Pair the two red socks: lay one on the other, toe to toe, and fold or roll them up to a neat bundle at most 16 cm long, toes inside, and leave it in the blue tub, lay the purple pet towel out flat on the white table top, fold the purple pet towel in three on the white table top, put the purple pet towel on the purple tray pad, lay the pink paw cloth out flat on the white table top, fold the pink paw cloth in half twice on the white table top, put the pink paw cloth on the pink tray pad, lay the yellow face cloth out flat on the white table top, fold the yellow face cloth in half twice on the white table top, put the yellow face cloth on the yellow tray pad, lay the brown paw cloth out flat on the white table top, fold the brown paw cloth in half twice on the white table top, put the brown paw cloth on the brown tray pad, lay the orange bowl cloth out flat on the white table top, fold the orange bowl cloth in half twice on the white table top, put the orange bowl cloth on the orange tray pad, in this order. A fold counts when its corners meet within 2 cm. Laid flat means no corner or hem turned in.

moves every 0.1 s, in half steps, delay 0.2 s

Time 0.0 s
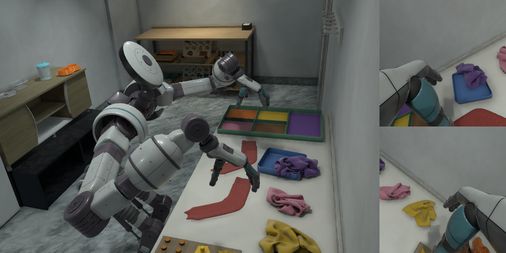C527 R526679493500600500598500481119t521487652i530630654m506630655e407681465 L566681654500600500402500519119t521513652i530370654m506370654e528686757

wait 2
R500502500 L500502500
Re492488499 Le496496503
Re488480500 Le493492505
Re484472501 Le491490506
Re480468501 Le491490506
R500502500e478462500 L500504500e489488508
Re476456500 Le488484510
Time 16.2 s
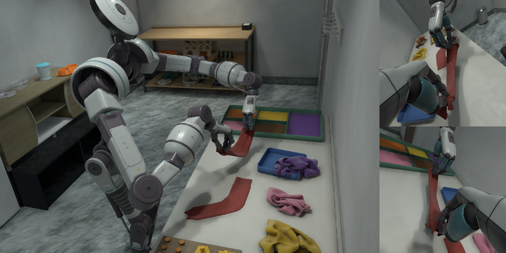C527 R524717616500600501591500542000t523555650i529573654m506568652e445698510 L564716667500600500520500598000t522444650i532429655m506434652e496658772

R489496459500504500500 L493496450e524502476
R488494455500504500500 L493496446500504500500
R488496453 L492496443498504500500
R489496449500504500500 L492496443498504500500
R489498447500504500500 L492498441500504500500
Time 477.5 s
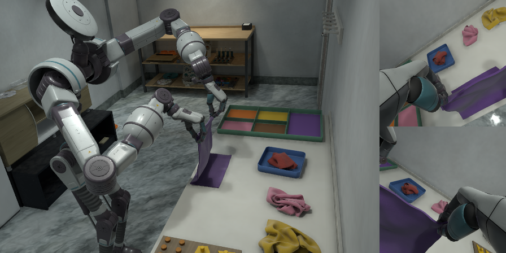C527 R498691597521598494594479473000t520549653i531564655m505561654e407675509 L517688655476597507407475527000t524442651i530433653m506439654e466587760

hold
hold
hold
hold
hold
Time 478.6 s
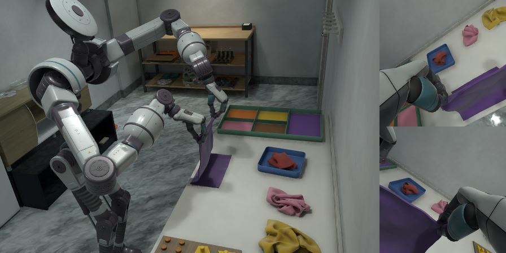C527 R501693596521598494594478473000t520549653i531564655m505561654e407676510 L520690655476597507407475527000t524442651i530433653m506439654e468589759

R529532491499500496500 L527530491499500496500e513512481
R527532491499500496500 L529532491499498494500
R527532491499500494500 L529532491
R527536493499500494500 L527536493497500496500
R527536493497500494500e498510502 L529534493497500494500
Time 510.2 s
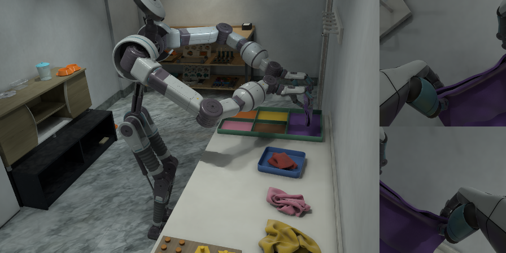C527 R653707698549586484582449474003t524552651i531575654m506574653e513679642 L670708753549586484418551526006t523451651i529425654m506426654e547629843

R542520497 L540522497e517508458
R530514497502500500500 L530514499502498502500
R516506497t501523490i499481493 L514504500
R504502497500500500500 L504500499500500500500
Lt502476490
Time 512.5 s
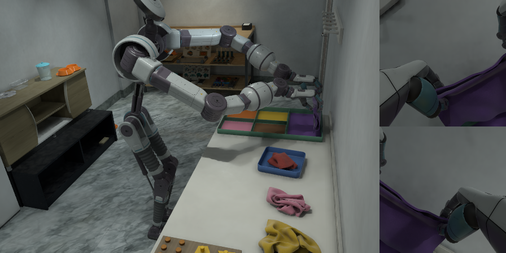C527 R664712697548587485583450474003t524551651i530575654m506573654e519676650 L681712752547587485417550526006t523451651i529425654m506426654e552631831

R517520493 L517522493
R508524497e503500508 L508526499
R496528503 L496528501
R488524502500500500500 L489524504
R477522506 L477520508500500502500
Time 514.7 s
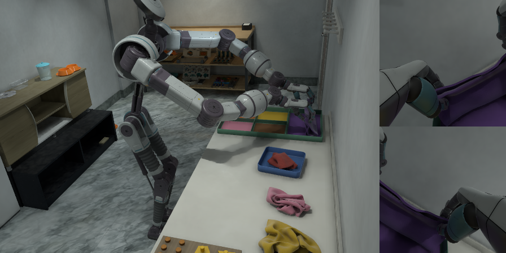C527 R654728700542590487586456473003t524551651i530575654m506573654e513684648 L670729755542590487414544527006t523451651i529425654m506426653e549637836

hold
hold
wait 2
R496504501500500502500 L496506501500500502500
R490508504501500504500 L490510504501500504500
R485514505501500506500 L487514506503500506500
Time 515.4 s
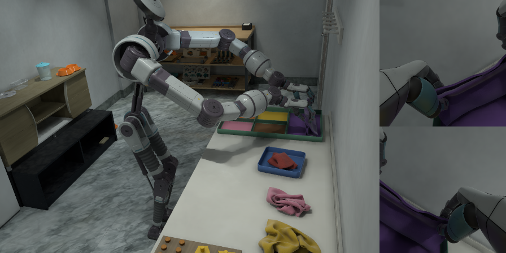C527 R653729700541590487586457473003t524551651i530575654m506573654e513684648 L670729755541590487414543527006t523451651i529425654m506426653e549637836

R483518505503500506500 L483516507503500506500
R481522505503500508500 L479520506501500508500
R479524508504500510500 L477526508502500510500
R479522508502500510500 L479524508504500510500i501520493
R479524506502500510500 L481524505504500510500
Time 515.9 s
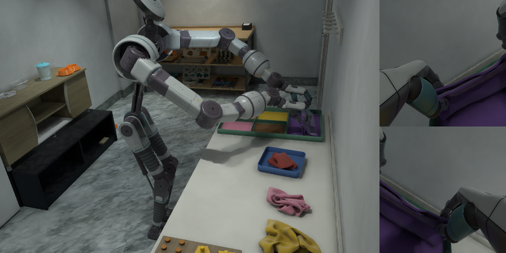C527 R648734702536593489588463472003t524551651i530574654m506573654e511686648 L665734757536593489412537528006t523452651i529425654m506426653e549635837

R479526506504500510500 L481524505504500511500
R481524505504500511500e497502496 L481524505504500511500i499520492
R483522505504500511500 L481522505504500511500t501475489
R485520507504500510500 L483522505504500510500
R485518507501500508500t502525489 L489516504501500508500
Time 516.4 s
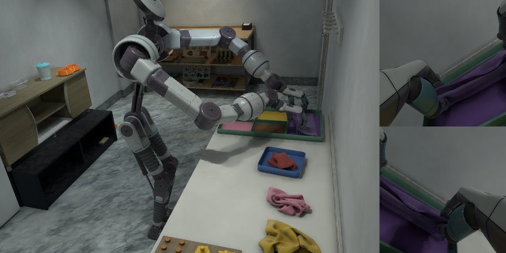C527 R643740703527596492591472471003t524551652i530574654m506573654e510688647 L659741758527596492408528529006t524452652i531426654m506426653e550632835

R489512504501500506500 L490514504501500506500
R494506501
hold
R500502500 L498500500500500502500
hold
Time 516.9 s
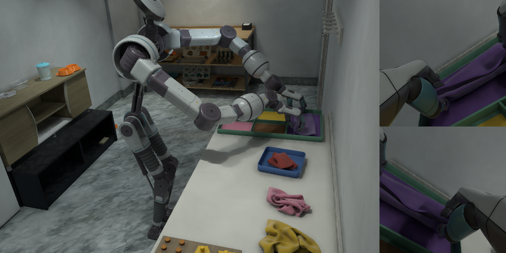C527 R640743704523597493592476471003t524551652i530574654m506573654e509689648 L657743759523597492407525529006t524452652i531426654m506426653e551631834

L500500500
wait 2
Rm500491496 L500500500
Rt501523490i499482493 L500502500t501476490i499519493
R498504500t500512495i499489496m500496498 L498504500t500487495i499511496m500504498
R496506501t498498500i500497499m501500500 L496506501t498501500i499502499m500499500
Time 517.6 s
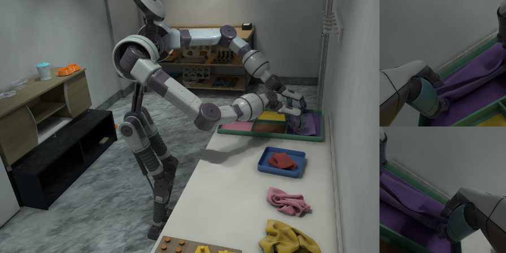C527 R640743704523597493592476471003t524551652i530574654m505573654e509689648 L657744759523597493407524529006t524452652i531426654m506426653e551631834

R496506501t498487502i500504501m501506501 L496506503t498512501i499494500m500493501
Rt498490502i500501501m500503501 L496502503t497508502i500498501m500497501
R496498501t498488501i500505500m500506500 L496498501t498511501i500495500m500495500
R494494503t499496500i500501500m500501500 L494494501t499505500i500498500m500498500
R492490503t500496500i500504500m500504500 L492490501t500505500i500495500m500495500
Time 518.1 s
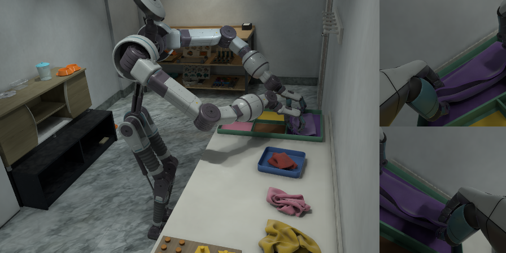C527 R640744705523597493592476471018t521539654i530577655m506577655e509689648 L656744759523597493407524529021t521463653i530422655m506421654e551631835

R492486503t500495500i500506500m500506500 L492486503t500505500i500493500m500494500
R490480502t500493500i500508500m500508500 L490482502
R488476502e502490486 L489474504i500497500
R489470504 L489466504
R489462504 L487462504e490480526
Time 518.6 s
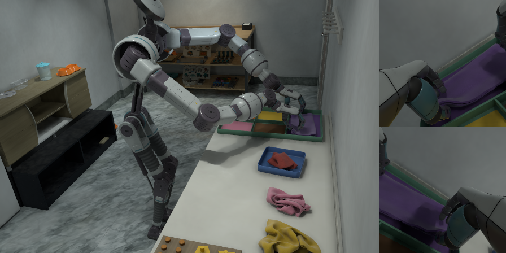C527 R637740705523597493592476471035t521530653i530585655m506586655e508689645 L654740760523597492407524529035t521470653i530414655m506414654e550628838

R487454506 L485456505
R485446505 L485448507
R485440505 L484438503
R485446505e504480485 L483444505
R487456504 L486454502e489472520
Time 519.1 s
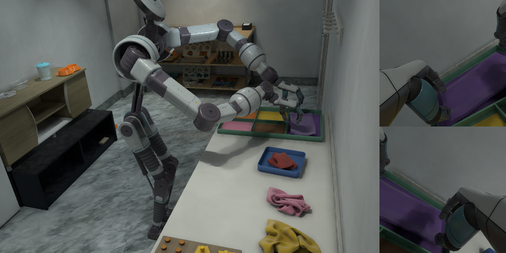C527 R633727707524597493592475471037t521530653i530586655m506587655e509686641 L650727761523597493407524529036t521470653i530414655m506414654e547621845

R492466501 L492466503
R496486501 L496488503
hold
hold
hold
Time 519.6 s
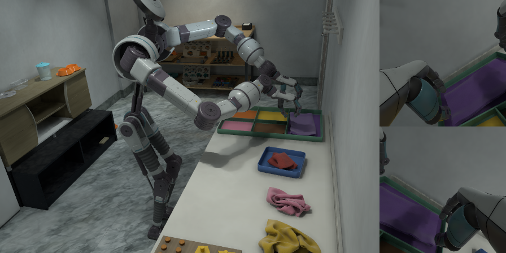C527 R631720707523597493592476471037t521530653i530586655m506587655e509684640 L648720762523597493407524529036t521470653i530414655m506414654e545616849

hold
B499498500
B499495500
B498493500
B498490500
B497488500
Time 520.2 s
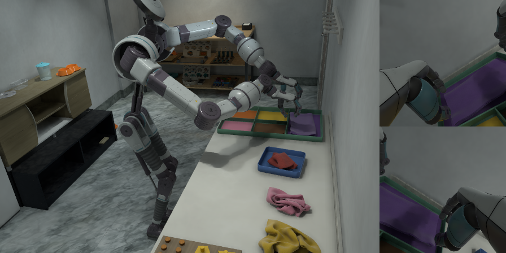C527 R631720706523597493592476471037t521530653i530586655m506587655e509684638 L647720761523597492407524529036t521470653i530414655m506414654e544616847

R500500500 B496485500
B495483500
B495480500
B495478500
B494476500
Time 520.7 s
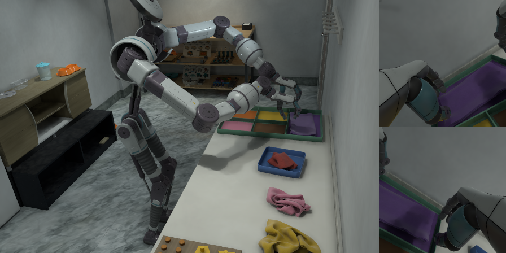C527 R628720699523597493592476471037t521530653i530586655m506587655e505684631 L644720754523597492407524529036t521470653i530414655m506414654e541616839

B494474500
B493472500
B492470500
B492468500
B492467500
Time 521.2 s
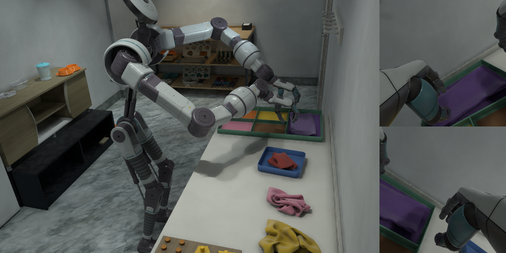C527 R622720687523597493592476471037t521530653i530586655m506587655e499684618 L638720741523597492407524529036t521470653i530414655m506414654e534616826

B491465500
B491464500
B491462500
B490461500
B490461500
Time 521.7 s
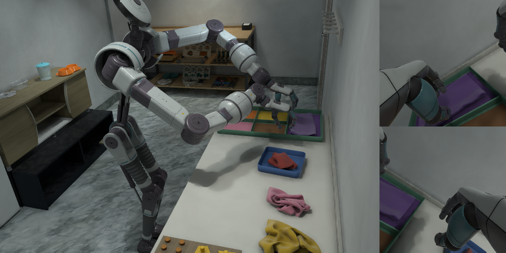C527 R614720670523597493592476471037t521530653i530586655m506587655e491684600 L630720724523597493407524529036t521470653i530414655m506414654e526616809

B490460500
B490459499
B489459500
B489459500
B490458500
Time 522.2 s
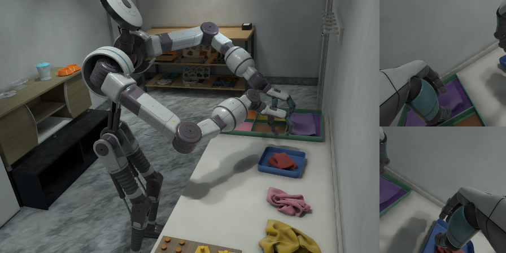C527 R606720652523597493592476471037t521530653i530586655m506587655e483684584 L622720707523597492407524529036t521470653i530414655m506414654e519616793

B490458500
B490459500
B490459500
B490460500
B490460500
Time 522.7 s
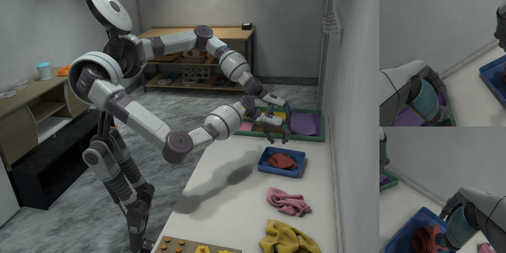C527 R595720629523597493592476470037t521530653i530586655m506587655e472684560 L611720684523597493407524529036t521470653i530414655m506414654e508616769

B490461500
B490462500
B491464500
B491465499
B492467500
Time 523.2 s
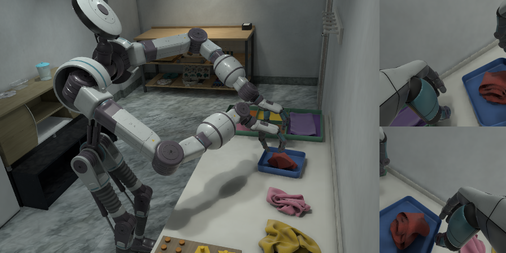C527 R586720610523597493592476470037t521530653i530586655m506587655e463684541 L602720665523597493407524529036t521470653i530414655m506414654e499616750

B492468500
B493470500
B493472500
B493474500
B494476500
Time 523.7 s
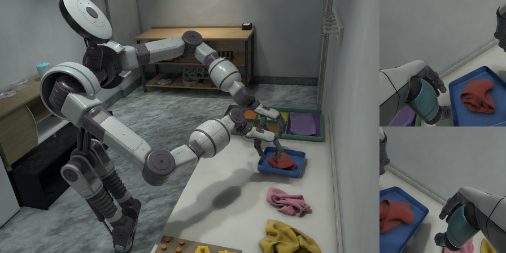C527 R579720594523597493592476470037t521530653i530586655m506587655e456684526 L595720649523597493407524529036t521470653i530414655m506414654e492616734

B494478500
B495480500
B496482500
B496485500
B497488500
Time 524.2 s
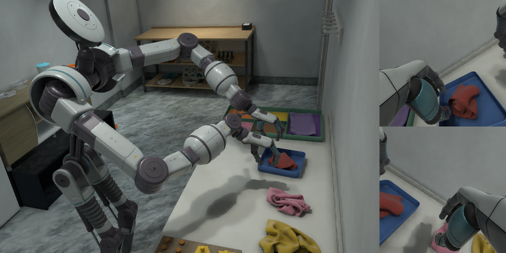C527 R573720583523597493592476470037t521530653i530586655m506587655e451684515 L590720638523597493407524529036t521470653i530414655m506414654e487616724

B498490500
B498493500
B498495500
hold
hold
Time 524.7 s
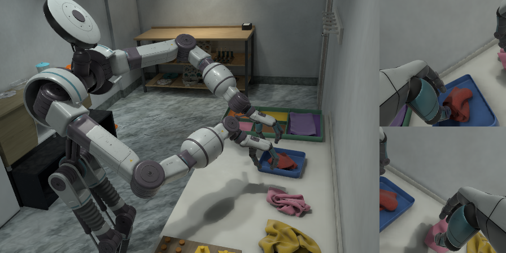C527 R571720578523597493592476470037t521530653i530586655m506587655e449684511 L587720633523597493407524529036t521470653i530414655m506414654e484616719

hold
hold
hold
hold
R506500487500500502500
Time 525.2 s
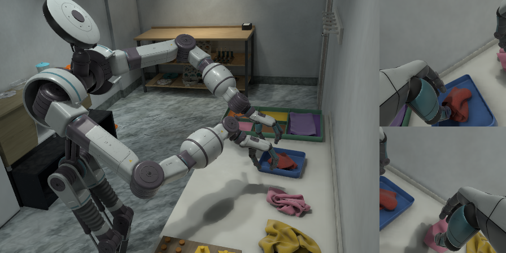C527 R571720578523597493592476470037t521530653i530586655m506587655e449684511 L587720633523597492407524529036t521470653i530414655m506414654e484616719

R516502473501498506500
R527500457504498510500
R531500448504496511500t501500500m500499500
R538498439504496513500
R541498432504496513500
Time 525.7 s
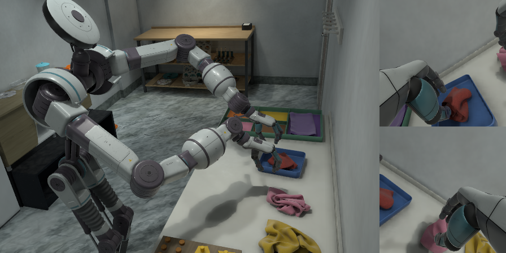C527 R574720572518598494594481471037t521530653i530586655m506587655e450681509 L587720633523597493407524529036t521470653i530414655m506414654e484616719

R543498432504496513500e517464491
R539502432504496513500
R541500432502496514500
R541502432502496514500t500501500i500499500
R541500432504496513500
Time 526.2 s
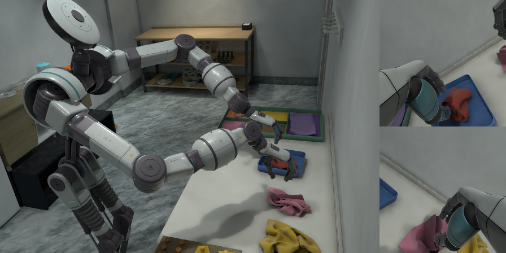C527 R584721554505600498597494475036t522530653i530586655m506586655e454672508 L587720633523597493407524529036t521470653i530414655m506414654e484616719

R541500434504496513500
R541500434504496513500
R541500434502496512500
R540500436502496512500
R537502443502498512500
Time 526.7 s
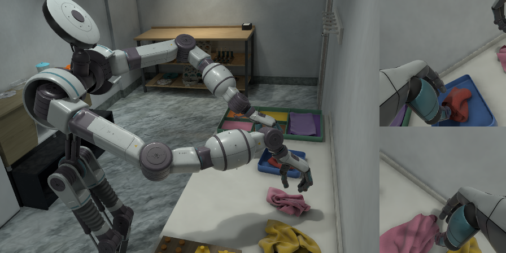C527 R595721537491600502597509479035t522530653i530585655m506586655e463662515 L587720632523597493407524529036t521470653i530414655m506414654e484616719

R529498454501498508500
R521500468499498504500
R511500480498500502500
hold
R502500498
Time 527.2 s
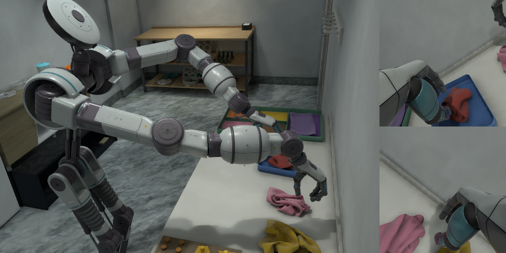C527 R602722525483598504597518482035t522531653i530585655m506586655e473646534 L587720633523597493407524529036t521470653i530414655m506414654e484616719

hold
hold
hold
R500500502
R503500504
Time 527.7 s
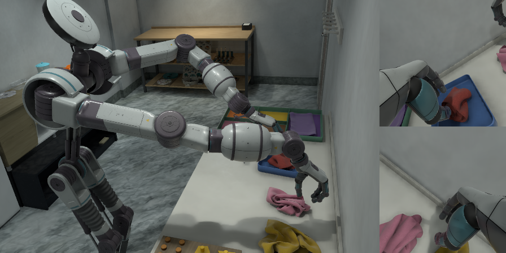C527 R602721524483598503597518481035t522531653i530585655m506586655e473645534 L587720632523597493407524529036t521470653i530414655m506414654e484616719

hold
hold
hold
R500500498
R502496498500500498500
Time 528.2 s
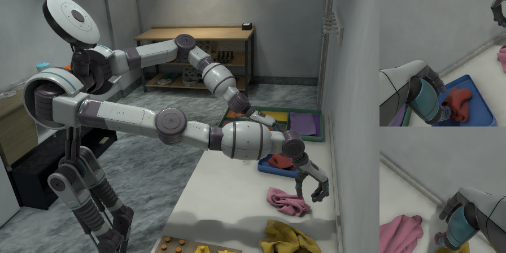C527 R602721525483598503597517481035t522531653i530585655m506586655e474644537 L587720633523597492407524529036t521470653i530414655m506414654e484616719

R498496502499500494500
R486502511498502490500e453572393
R471508519495502485500
R462508525494502479500t500499500i500501500
R463504531495504472500
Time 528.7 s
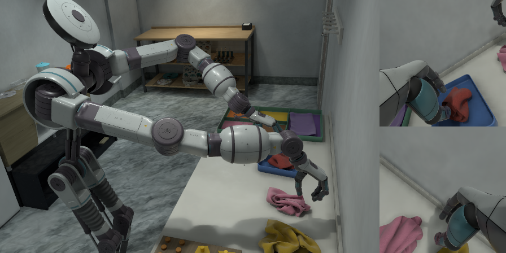C527 R601721526488599501597512480035t522531653i530585655m506586655e466656518 L587721633523597492407524529036t521470653i530414655m506414654e484616719

R462506537495504470500
R461514541495504470500m500501500
R462516539493504469500
R464518537493504469500t500499500i500501500
R464518537493504469500
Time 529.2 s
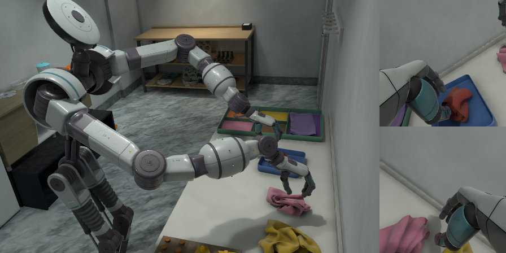C527 R592723534513599495596486476036t522530653i530586655m506586655e450672500 L587720633523597492407524529036t521470653i530414655m506414654e484616719

R466522536493504469500m500501500e455550488
R468524538493504469500
R472528537493504469500t500499500i500501500m500501500
R474534537493504471500
R479534530494504477500
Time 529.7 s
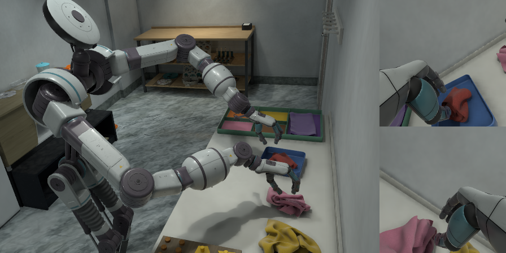C527 R584727543540591487587458475038t521529653i530587655m506587655e438686498 L587720632523597492407524529036t521470653i530414655m506414654e484616719

R486526523495502481500
R492516514498502488500
hold
hold
R500502500
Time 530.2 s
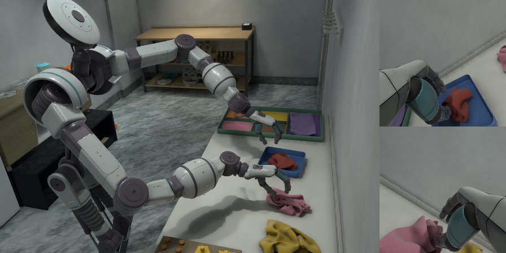C527 R581733549554582483578443474040t521528653i530588655m506588655e433695501 L587720633523597493407524529036t521470653i530414655m506414654e484616719

hold
hold
R500504500
R502508498
R503514495
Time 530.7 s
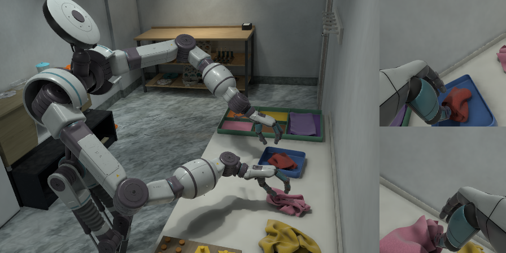C527 R581734549554582482578443474040t521528653i530588655m506588655e433695502 L587720632523597493407524529036t521470653i530414655m506414654e484616719

R505516495
R506520497e503498504
R508522497
R508520497
R507524495t500501500i500499500m500499500
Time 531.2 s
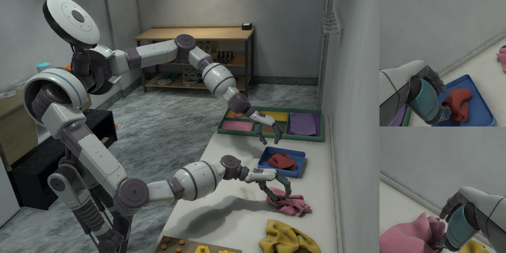C527 R582738548554582482578443474040t521528653i530588655m506588655e434695503 L587720633523597493407524529036t521470653i530414655m506414654e484616719

R509520494
R511514496t500502500i500498500m500498500
R513508496t500504499i500497499
R515504495t500501500i500498500
R516502497t500503500i500498500m500499500
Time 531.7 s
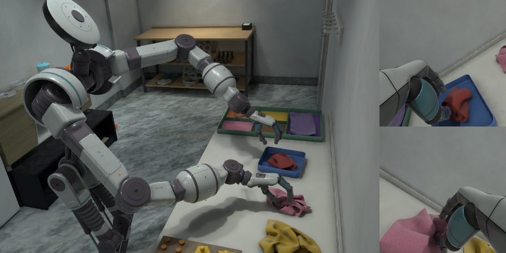C527 R584743547554582482578443474037t521530653i530587655m506586655e434696505 L587720632523597493407524529036t521470653i530414655m506414654e484616719

R512502500t500506499i500496499m500498499
R508500499t501510498i500493499m500496499
R502500498t500506499i500495499
Rt500501500i500499500m500498500
hold
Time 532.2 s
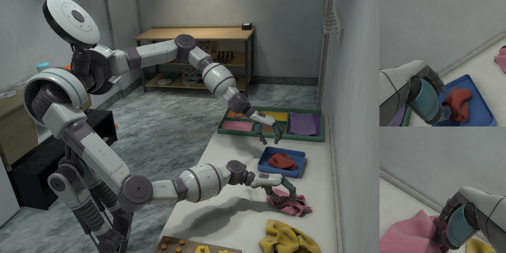C527 R587743546554582483578443474022t522539652i530579654m506583654e436696507 L587720633523597493407524529036t521470653i530414655m506414654e484616719

Rt500498501
Rt500498501i500501501
hold
R500502500t500501500i500499500m500498500
R498504498t500504499i500497499
R496504501t501511497i500492498m500495499
R494504501t501518495i500488497m500493498
R494504501t502525491i500484495m500491497
